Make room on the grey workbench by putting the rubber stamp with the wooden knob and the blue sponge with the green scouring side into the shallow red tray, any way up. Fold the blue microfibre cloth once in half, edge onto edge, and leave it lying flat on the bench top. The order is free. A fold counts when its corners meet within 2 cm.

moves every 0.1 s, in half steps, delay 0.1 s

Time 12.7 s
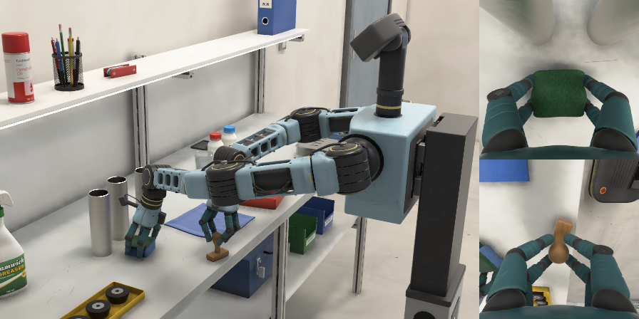C519 R484693654487598485588505453012t519486631i519514631m481514631r481484631e549628712 L429703659473596508530501596059t519537631i519462631m481462631r481538631e493632599

Rt500504500i500495500m500495500r500504500 Lt500497500i500504500m500504500r500496500
Rt500499500i500495500m500499500r500505500 Lr500496500
Rt500499500i500494500r500505500 Lt500497500
Rt500503499i500495498m500494498r500504498 Li500505500
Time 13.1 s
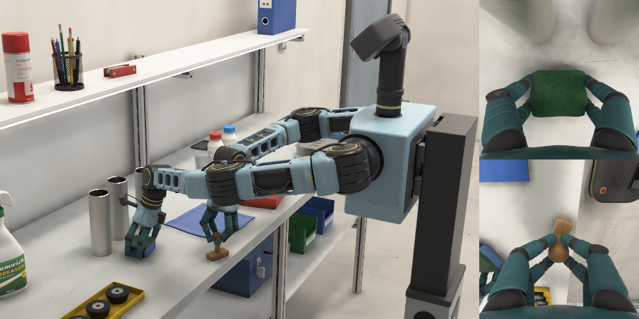C519 R484693654487598485588505453004t519489631i519509632m481511632r481487631e549628712 L429703659473596508530501596062t519538631i519460631m481459631r481540631e493632599

Rt500509497i500489494m500486494r500511495
Rt500514494i500482490m500480490r500518491 Lr500495500
Ri500482490m500481490r500518491 Li500505500
Rt500510495m500485492
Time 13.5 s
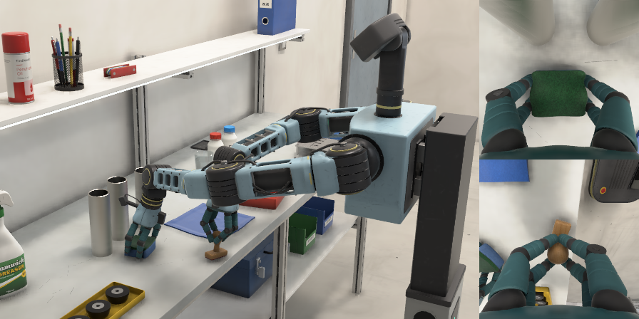C519 R484693654487598485588505453000t519492630i519505630m481505629r481492630e549628712 L429703659473596508530501596063t519539631i519459631m481458631r481541631e493632599

hold
R501494501t500501502i500500502m500500502r500501502 Lm500506500
R503476503 L503490500
R504450507t499502501 L504478499
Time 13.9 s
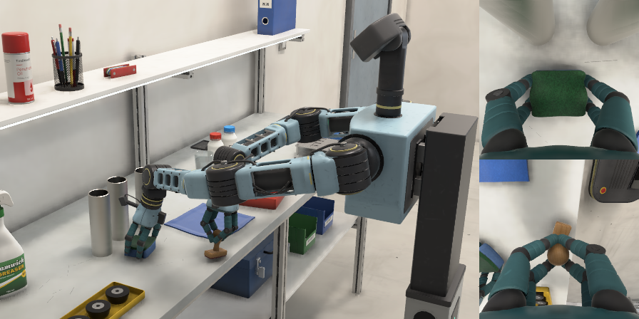C519 R484693654487598485588505453000t519493630i519505630m481505629r481493630e549628712 L429703659473596508530501596063t519539631i519459631m481458631r481541631e493632599

R511420523t499502499i500497498m500498499r500502499 L504464499
R521402541500502500500t499508496i500488494m500490495r500510495 L508452500
R530412565501508499500t500512494i500481490m500483491r500517491 L518442499
R537434587503514494500t500514493i500479488m500480489r500520489 L530436499
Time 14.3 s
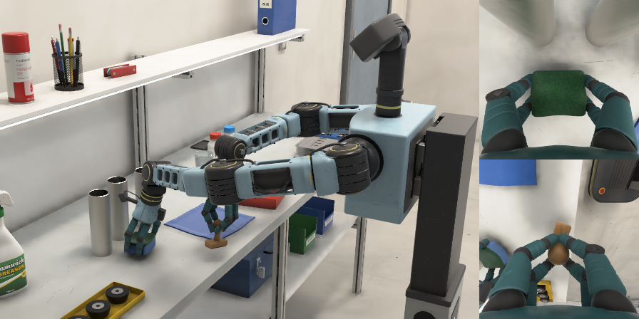C519 R485684656486598485588505453000t519493631i519506631m481506631r481492631e550624716 L429699659473596508530501596063t519539631i519459631m481458631r481542631e492630597

R544462608504520493500r500519490 L544442496500502500500
R550480622504522490500i500480489 L559452495
R554490632504522490500e563486587 L572470494499506499500
R555494636504522490500 L579482495499510499500
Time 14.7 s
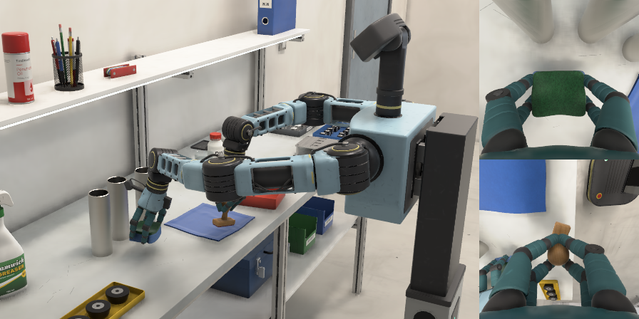C519 R490676671487598487584504446000t519494631i519505631m481504630r481493631e556619727 L435690659473596508530501595063t519539631i519459631m481458631r481542631e491626591

R556494641506522492500 L582492492499512499500
R556494643506522492500 L582498492500512497500
R556496643506522492500 L582502492501510499500
R555498642504522490500 L584504494500508497500
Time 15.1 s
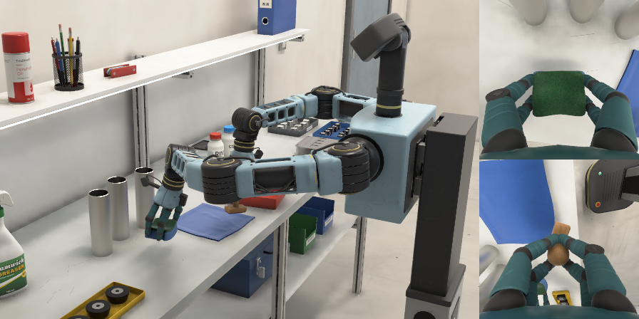C519 R498675691490599491578502437000t519494630i519505631m481504630r481493631e567617740 L446688658473596509535501594063t519539631i519459631m481458631r481542631e490625583

R554500641504522490500 L584502494499508499500
R555502639504520490500 L584502494499508499500e502494476
R555502639506520492500 L584502494499508499500
R555502639506522492500 L581504494501508499500
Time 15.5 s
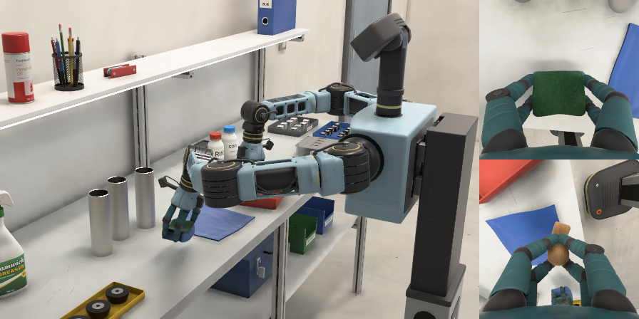C519 R506675713493600493570500429000t519494630i519505631m481504630r481493631e580617749 L458688657473596510539501592063t519539631i519459631m481458631r481542631e491625578

R554502638506522492500 L576504495500508497500
R554502635506522492500 L571504495
R550502622506520492500 L559502495499506499500
R544504608506520492500e539494512 L551500495e500502500
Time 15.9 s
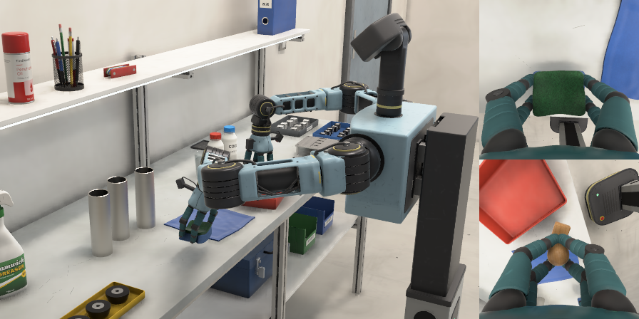C519 R514675734496600496562499421000t519494630i519505631m481504630r481493631e591617754 L470689657474596512543501590063t519539631i519459631m481458631r481542631e491624575

R536512585 L538500496500504500500e500498497
R528518563504510496500 L530500496
R517516537
R510510518 L511500497
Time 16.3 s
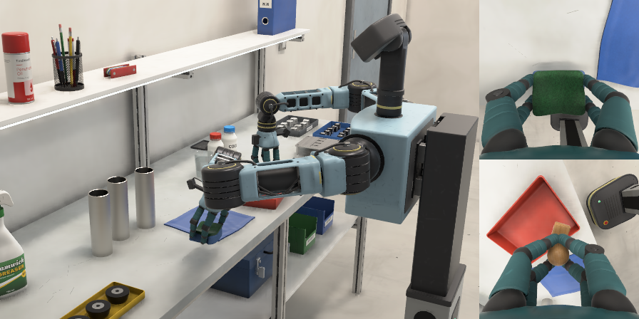C519 R520677749500600498555499416000t519494630i519505631m481504630r481493631e597617756 L476689656474596512545501590063t519539631i519459631m481458631r481542631e491624574

hold
hold
hold
hold
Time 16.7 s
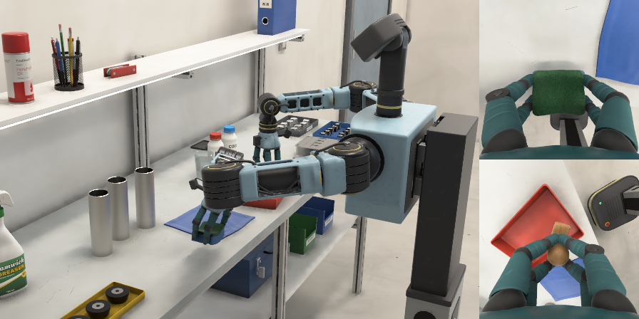C519 R521678751500600499554499416000t519494630i519505631m481504630r481493631e598617756 L478689656475596512545501589063t519539631i519459631m481458631r481542631e491624574

hold
hold
R501498496 L500500497
R500498494
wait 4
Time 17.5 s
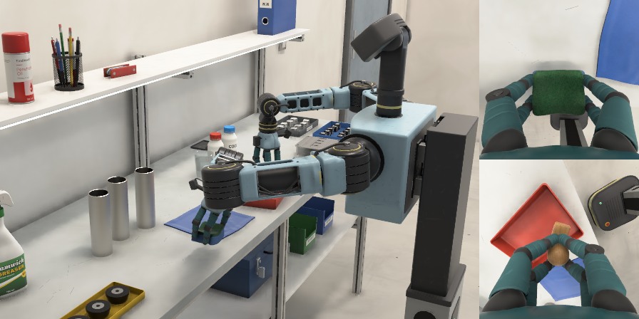C519 R521678751500600499554499416000t519494630i519505631m481504630r481493631e598617756 L477689656475596512545501589063t519539631i519459631m481458631r481542631e491624574

R503522494 L500518497
R503544492 L500538497500502500500
R503564492 L500554497
R503568494 L500558497
R503560497 L501554499
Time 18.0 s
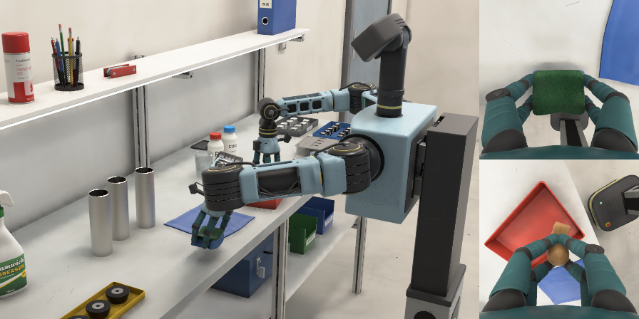C519 R521683750500600499554499416000t519494630i519505631m481504630r481493631e597619756 L477694656475596512545501589063t519539631i519459631m481458631r481542631e491626574

R503548500 L501544496
R501530499 L503530497
hold
R503506497
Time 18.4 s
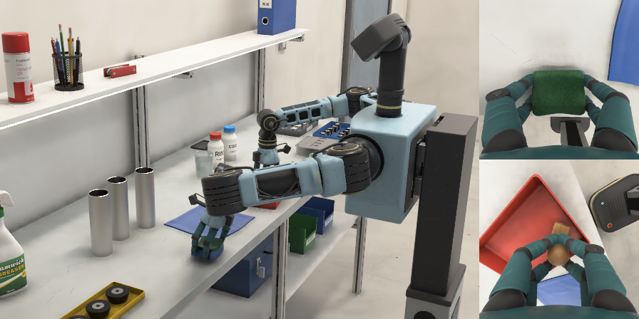C519 R521692750500600499554499416000t519494630i519505631m481504630r481493631e596622756 L477701656475596512546501589063t519539631i519459631m481458631r481542631e492629575

hold
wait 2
R501496499t500512494i500481489m500483490 Lt500497500i500505500m500506500r500495500
R500494497t500499500i500495497m500497498r500504498 L500498497t500503500i500499500m500500501r500500501
R500490497t499474503i500524503m500525503r500476503 L499494499t500513501i500489501m500490501r500511501
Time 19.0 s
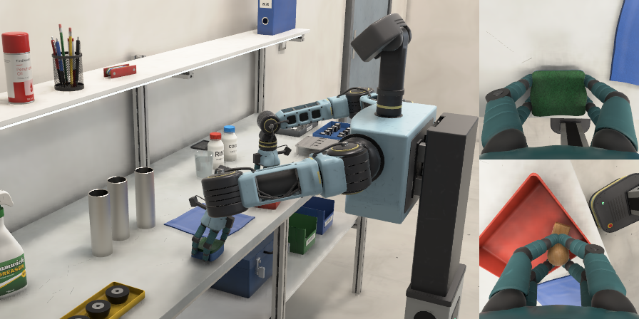C519 R521693750500600499554499416000t519494630i519505631m481504630r481493631e596622756 L477702656475596512546501589064t519539631i519459631m481458631r481542631e492629575

R500486497t499462502i500543501m500544501r500457501 L500488497t500519500i500483500m500484500r500517500
R501472496t500460500i500547499m500545500r500456500 L500468497t500517499i500484499m500485499r500515499
R501454493t500475498i500532498r500471498 L503442494t500512498i500488498m500488498r500511498
R496430479t500488498 L499410484t500504499i500495499m500495499r500505499
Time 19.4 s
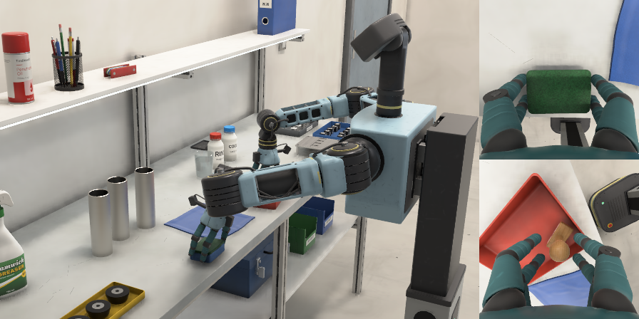C519 R521691750500600499554499416061t518460633i519537634m481538633r481461633e597621756 L477701656475596512546501589097t519557632i519444632m481444632r481557632e492629575

R489414463i500505499 L496388473500498500500i500499500m500499500r500501500
R477418439500498500500 L489390460500492497500t500498500m500501500r500499500
R467434420499494501500 L484408452501482496500
R459458406497486503500 L482436453501470493500i500501500
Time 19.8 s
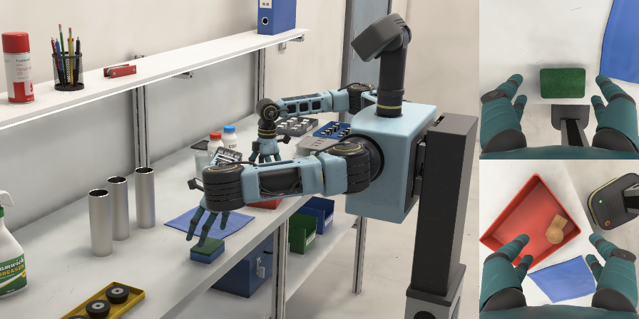C519 R520680746500600499554500416088t518448631i519552632m481552631r481448631e596618756 L476686653474596512545500589105t519561631i519439631m481439631r481561631e492623570

R456478401493480504500 L481460460500460492500
R452492396493478504500 L485474467502454490500
R450498392491480506500e434498472 L486482472502450490500
R450500389494482506500 L486484472502448490500
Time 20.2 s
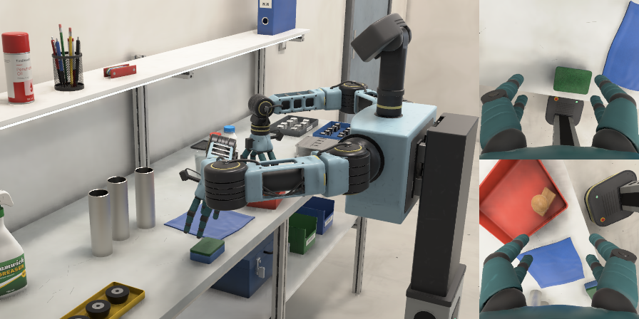C519 R513675732498600497561499421088t518448631i519552631m481552631r481448631e588617753 L473678646477597509528498596103t519560631i519440631m481440631r481560631e493620566

R449498385494482506500 L485484467502448490500
R448498383494482506500 L482484462503448489500
R443498382494482506500 L478484455503448489500
R445498381494482506500 L475482452503448489500
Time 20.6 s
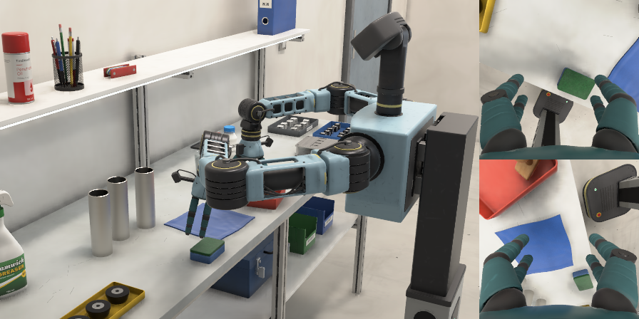C519 R504675715497600494568498427088t518448631i519552631m481552631r481448631e577617748 L471676642480598504501496600103t519560631i519440631m481440631r481560631e493619564

R446498382494482506500 L474482450502448490500
R446496382493482507500 L474480450502450490500
R445494381493482507500 L475480449502450490500
R445494381493482507500 L475478449502450490500
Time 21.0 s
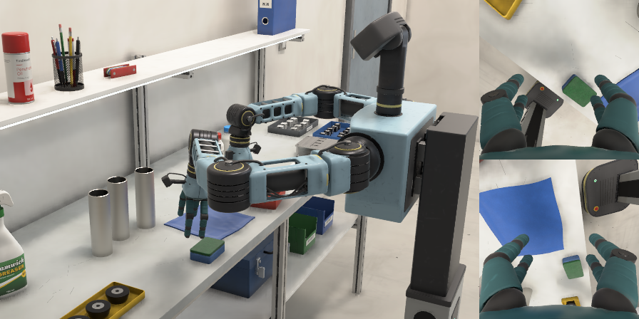C519 R495675697495599491575498434088t518448631i519552631m481552631r481448631e566618739 L467673634485599501474495596103t519560631i519440631m481440631r481560631e495619560

R445496381493482507500 L474478447502448490500
R446496385493482507500 L475480449503448492500
R447496389494480508500 L475480449502448490500
R450504395494480508500 L475480452503450492500
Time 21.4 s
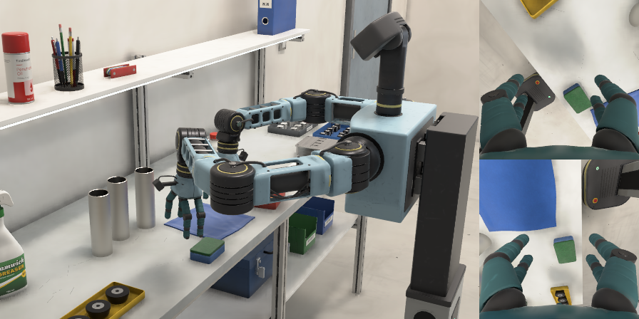C519 R486674679494599487581497441088t518448631i519552631m481552631r481448631e555618726 L463670626491600499449496586103t519560631i519440631m481440631r481560631e496618556

R457516402494480508500 L474480453502450490500
R463536416494482506500 L475480454502452490500
R471554433494486506500 L478482457502454490500
R481558455 L482484464501462493500
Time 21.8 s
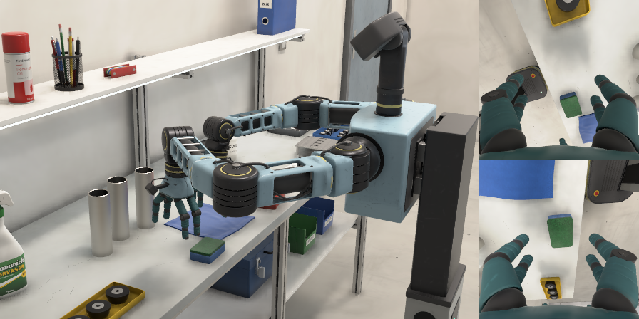C519 R480675665493598484586498449088t518448631i519552631m481552631r481448631e549620713 L459668620495600499430498572103t519560631i519440631m481440631r481560631e498617553

R490552473497494506500 L489488474501470496500
R497534489 L495492483
R500518497
hold
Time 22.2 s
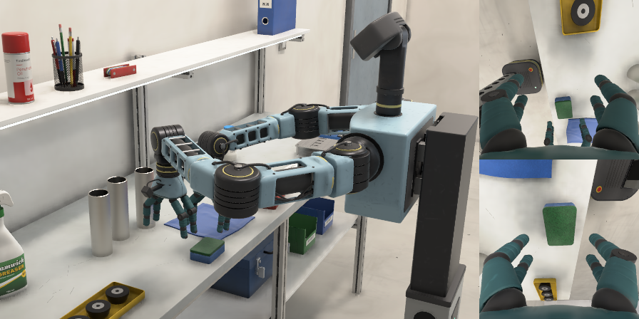C519 R476684657492598481589499454088t518448631i519552631m481552631r481448631e547624706 L456666614500600500417500555103t519560631i519440631m481440631r481560631e499617551

L503498500
hold
hold
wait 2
R507500504 L504498504
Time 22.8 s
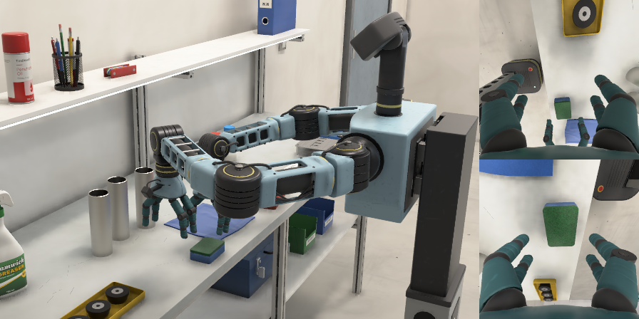C519 R476685657491598481589499454088t518448631i519552631m481552631r481448631e547625706 L456666614500600499416500554103t519560631i519440631m481440631r481560631e499617551

hold
hold
hold
hold
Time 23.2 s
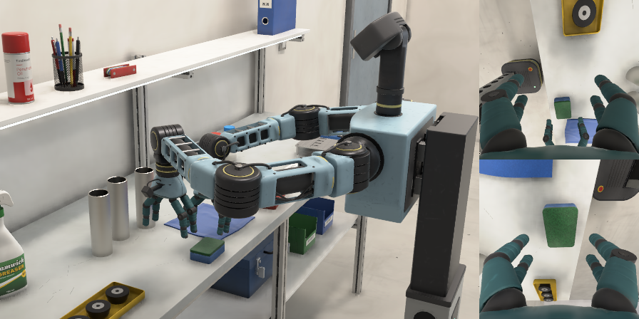C519 R476685657491598481589499454088t518448631i519552631m481552631r481448631e547625707 L456666614500600499416500554103t519560631i519440631m481440631r481560631e499617551

hold
R506522500500498500500
R507546501
R510570502
R508580503500498500500
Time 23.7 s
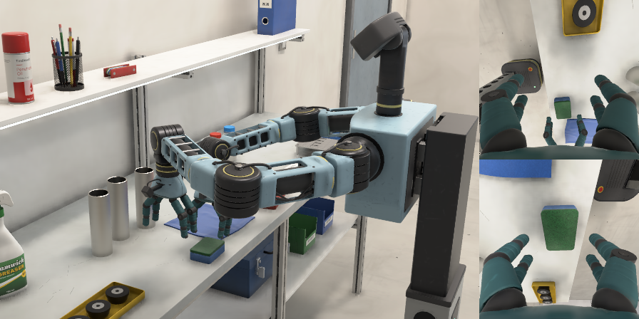C519 R476689657491598481589499455088t518448631i519552631m481552631r481448631e547626707 L456666614500600499416500554103t519560631i519440631m481440631r481560631e499617551

R507578501
R506566500
R504544501
hold
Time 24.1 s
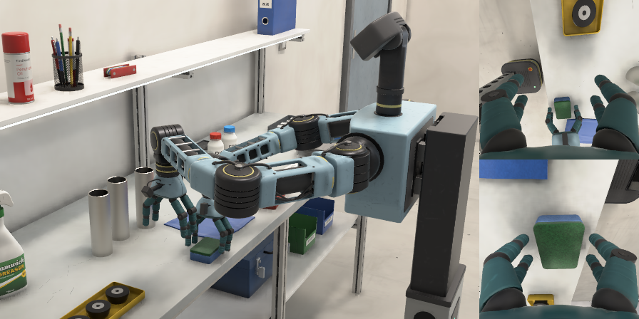C519 R477701657492598481590499456088t518448631i519552631m481552631r481448631e548632705 L456666614500600499416500554103t519560631i519440631m481440631r481560631e499617551

hold
hold
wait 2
Rt500511500i500489500m500488500r500511500
hold
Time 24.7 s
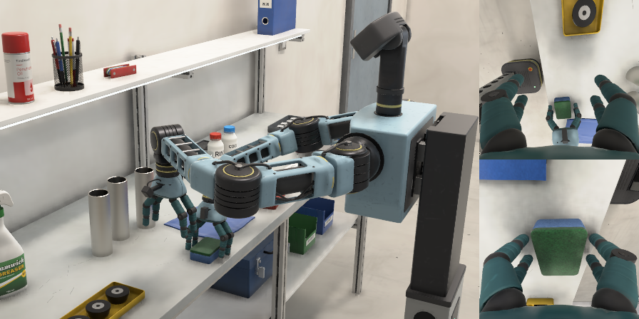C519 R477703657492598481590499456088t518448631i519552631m481552631r481448631e548633704 L456666614500600499416500554103t519560631i519440631m481440631r481560631e499617551

Rt500511500i500489500m500488500r500511500
Rt500511500i500489500m500488500r500511500
Rt500506500i500493500m500494500r500506500
Rt500504499i500493499m500492499r500507499
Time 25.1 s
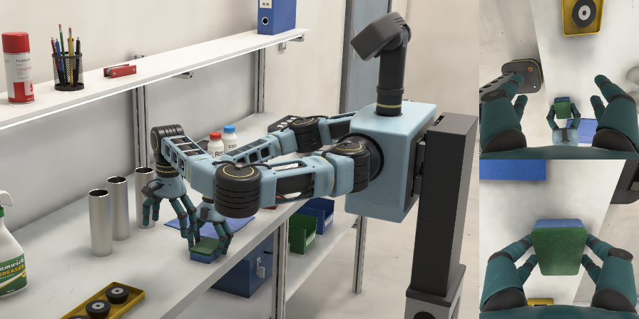C519 R477703657492598481590499456063t518461631i519540631m481540631r481460631e548633704 L456666614500600499416500554103t519560631i519440631m481440631r481560631e499617551

Rt500509498i500485498m500484498r500515498
Rt500515498i500478496m500477496r500522496
Rt500515498i500478496m500478496r500522496
Rt500515497i500480495m500479495r500521495
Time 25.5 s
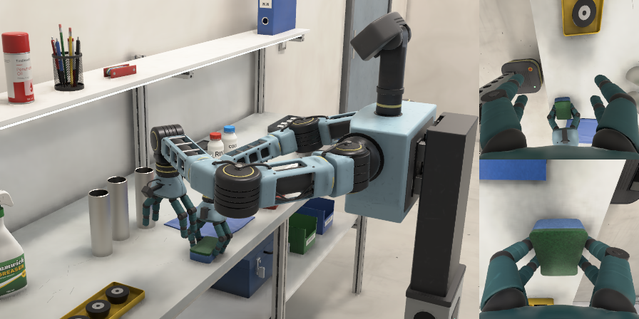C519 R477703657492598481590499456048t519468630i519531631m481531630r481468631e548633704 L456666614500600499416500554103t519560631i519440631m481440631r481560631e499617551

Rt500510498i500487497m500486497r500514497
Rt500507500i500492499m500491499r500509499
Rt500504501i500495500m500494500r500506500
Rt500503500i500497500m500496500r500504500
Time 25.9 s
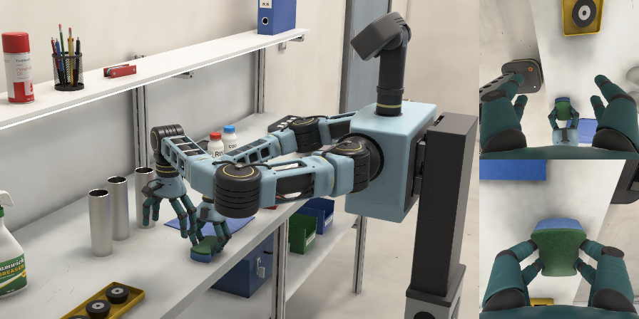C519 R477703657492598481590499456034t519475630i519524630m481524630r481475630e548633704 L456666614500600499416500554103t519560631i519440631m481440631r481560631e499617551

Rt500503500i500496500r500504500
Rt500503499i500497499m500495499r500504499
R503486500t500503499i500497499m500496499r500504499
R503464500t500503499r500504499
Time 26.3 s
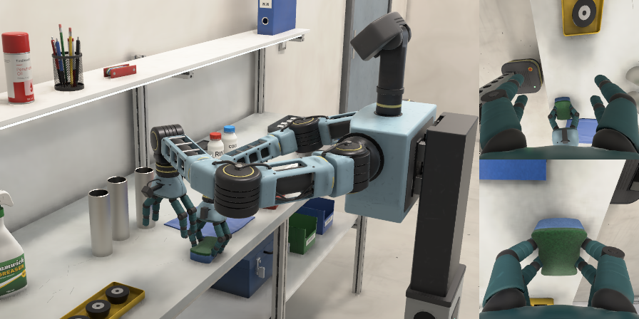C519 R477703657492598481590499456039t518473631i519528631m481527631r481472631e548633704 L456666614500600499416500554103t519560631i519440631m481440631r481560631e499617551

R501432501m500496499r500504499
R504398504t500503500i500495500
R508376517i500495500
R517372540t500503500
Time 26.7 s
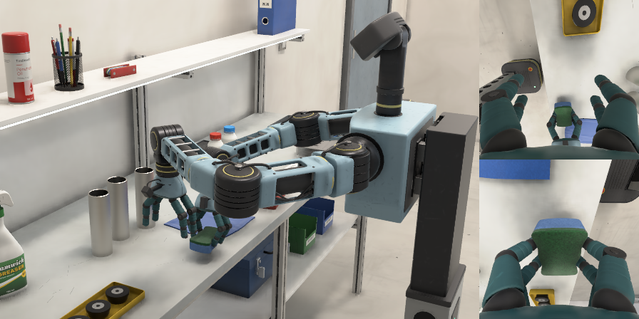C519 R477693657491598481590499456043t518472631i519531631m481530631r481469631e548630706 L456666614500600499416500554103t519560631i519440631m481440631r481560631e499617551

R525388571500496500500i500495499
R531420604501488501500r500505499
R538450628504482501500
R541474642504482501500
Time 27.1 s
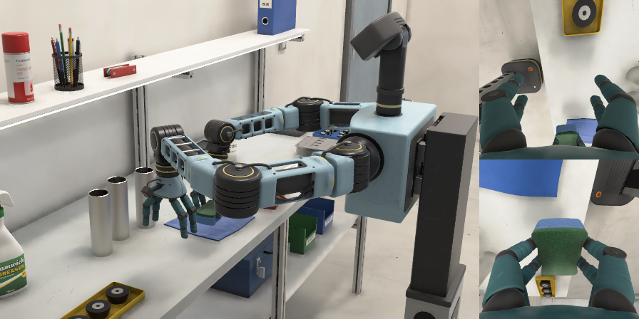C519 R480677668491598481591501458045t518471632i519532632m481530631r481469631e550621716 L456666614500600499416500554103t519560631i519440631m481440631r481560631e499617551

R542488646503482500500m500495499
R542496646503484500500m500495500
R541498648503484500500
R541498648503484500500
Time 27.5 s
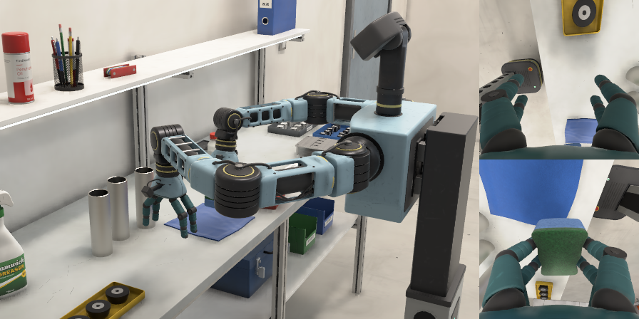C519 R485675687491598482594502466045t518471632i519532631m481530631r481469631e559620731 L456666614500600499416500554103t519560631i519440631m481440631r481560631e499617551

R541498648501484501500
R541498648503484503500
R539500646503484503500
R539500646504484501500
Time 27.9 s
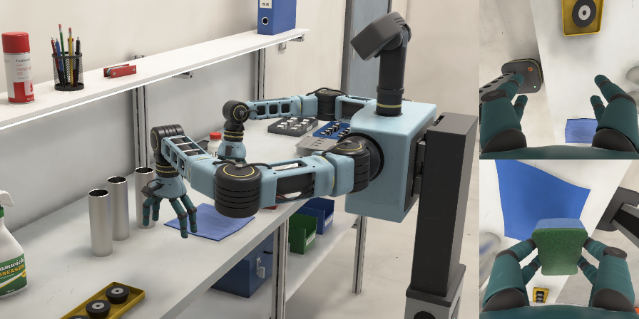C519 R491674712492598482597504475045t518471632i519532631m481531632r481469631e569620742 L456666614500600499416500554103t519560631i519440631m481440631r481560631e499617551

R538500647504484501500
R539498646504484501500
R541498648504484501500
R542498646503484503500
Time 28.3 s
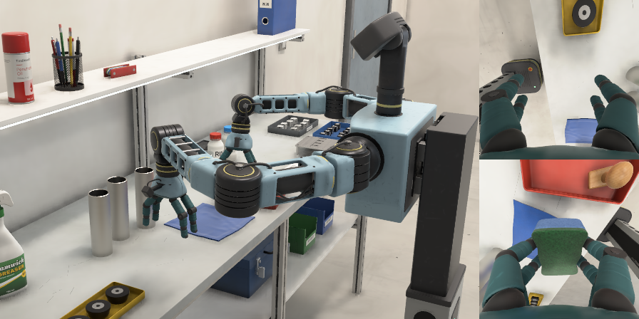C519 R496675734492598483598505483045t518471632i519532631m481531632r481469631e577620748 L456666614500600499416500554103t519560631i519440631m481440631r481560631e499617551

R542500640503486503500
R538506628503486503500
R533514608504488501500
R523524581504490501500
